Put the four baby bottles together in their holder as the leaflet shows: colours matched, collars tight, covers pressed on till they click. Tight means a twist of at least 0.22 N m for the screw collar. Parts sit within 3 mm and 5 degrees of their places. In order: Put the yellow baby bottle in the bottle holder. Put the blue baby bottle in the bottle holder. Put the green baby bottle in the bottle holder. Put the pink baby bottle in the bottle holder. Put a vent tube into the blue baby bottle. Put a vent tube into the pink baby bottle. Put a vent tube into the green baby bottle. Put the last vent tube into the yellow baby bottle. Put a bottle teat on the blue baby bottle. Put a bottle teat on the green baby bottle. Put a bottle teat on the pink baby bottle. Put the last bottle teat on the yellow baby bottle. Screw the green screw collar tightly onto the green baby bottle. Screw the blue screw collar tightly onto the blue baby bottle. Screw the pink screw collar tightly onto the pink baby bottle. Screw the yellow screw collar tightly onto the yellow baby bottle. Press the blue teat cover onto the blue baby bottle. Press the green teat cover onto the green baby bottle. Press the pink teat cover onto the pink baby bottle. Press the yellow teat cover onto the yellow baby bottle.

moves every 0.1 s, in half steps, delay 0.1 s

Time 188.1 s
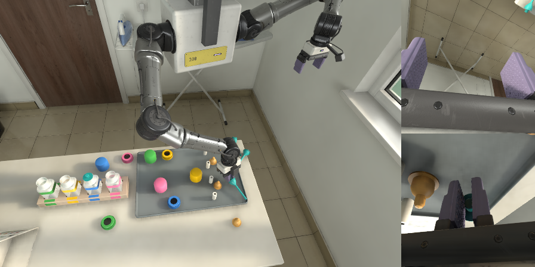C549 R547728378512598482582501557012e470646383 L623632456500600500408500461094e650575532

R502456499e497468490
R502472499
hold
hold
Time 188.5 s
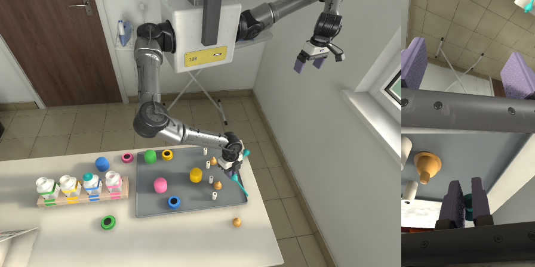C549 R547720378512598482582501557012e468640381 L623632456500600500408500461094e650575532

R498500501
hold
R497496499502504499500
R480482498507524503500
R457468498516548507500
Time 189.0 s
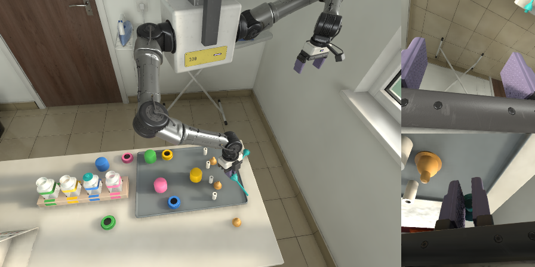C549 R547719378512598483583500556012e468639381 L623632456500600500408500461094e650575532

R432456496524568509500
R415452495528582508500
R405452494531588505500e408480499
R404456495531588500500e398482505
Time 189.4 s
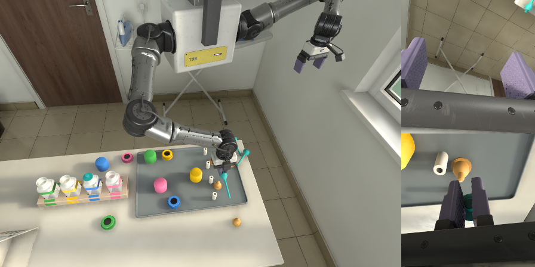C549 R535711378501600494599499515012e457637380 L623632456500600500408500461094e650575532

R405458497531588493500e385488515
R406460499529588490500e376490526
R409462496528588485500e373490537
R410462494525588480500e368486549
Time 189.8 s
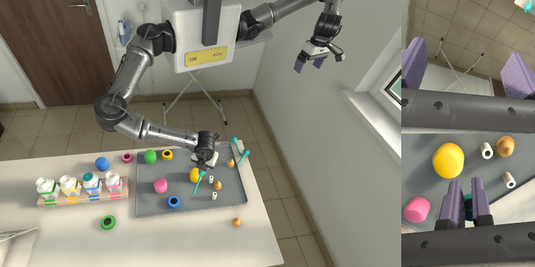C549 R515702377508599514589499454012e434633383 L623632456500600500408500461094e650576533

R412460490521586476500
R410458491518586475500
R411456488514586473500
R411456484507588470500
